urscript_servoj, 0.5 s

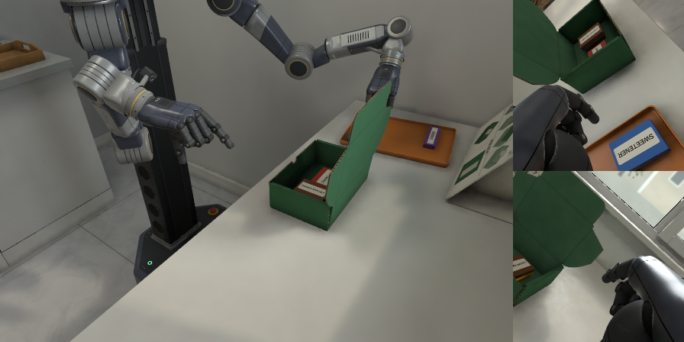R joints 37 5 3 135 50 -95 -34, 396 -246 194, 40 15 -91, 85 31 42, 72, tips 15 -12 123, 15 106 123, 6 44 74, -10 40 66, -22 39 60. L joints 32 52 -19 57 56 -108 -86, 542 282 91, 0 -2 -100, -11 99 -2, 43, tips 15 -7 124, 15 -86 125, 6 -44 74, -10 -40 66, -21 -39 60. Torso joints 531. Base. Camera 853 -662 565, -51 64 -57, 80 60 -4
servoj([0.6500, 0.0875, 0.0446, 2.3634, 0.8724, -1.6496, -0.5892]) # right
rq_move(63) # right
set_thumb([0.015, -0.012, 0.123]) # right
set_index([0.015, 0.106, 0.123]) # right
set_middle([0.006, 0.044, 0.074]) # right
set_ring([-0.010, 0.040, 0.066]) # right
set_little([-0.022, 0.039, 0.060]) # right
servoj([0.5514, 0.9083, -0.3342, 0.9974, 0.9723, -1.8897, -1.4958]) # left
rq_move(140) # left
set_thumb([0.015, -0.007, 0.124]) # left
set_index([0.015, -0.086, 0.125]) # left
set_middle([0.006, -0.044, 0.074]) # left
set_ring([-0.010, -0.040, 0.066]) # left
set_little([-0.021, -0.039, 0.060]) # left
set_torso([0.531])
set_base([0.000, 0.000, 0.0000])

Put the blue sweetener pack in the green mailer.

servoj([0.6495, 0.0878, 0.0440, 2.3627, 0.8715, -1.6492, -0.5889]) # right
rq_move(64) # right
set_ring([-0.009, 0.040, 0.067]) # right
set_little([-0.021, 0.039, 0.060]) # right
servoj([0.5211, 0.7433, -0.2948, 1.0072, 1.0294, -1.7872, -1.5646]) # left
set_index([0.015, -0.087, 0.125]) # left
set_middle([0.006, -0.044, 0.075]) # left
set_ring([-0.009, -0.040, 0.066]) # left
set_base([0.000, 0.000, 0.0001])
